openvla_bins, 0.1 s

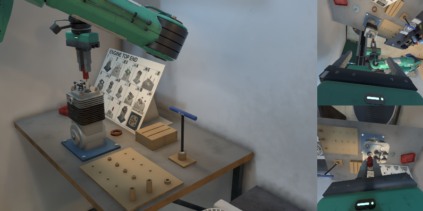R -249 -127 1149, 1 93 38, -81 -21 54, 17. L -168 -445 1240, -27 95 -13, 79 14 -60, 110. Base. Camera 610, -1 -93 -38

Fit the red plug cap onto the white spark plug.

128 130 129 128 128 128 31 128 128 128 128 128 128 255 128 128 128
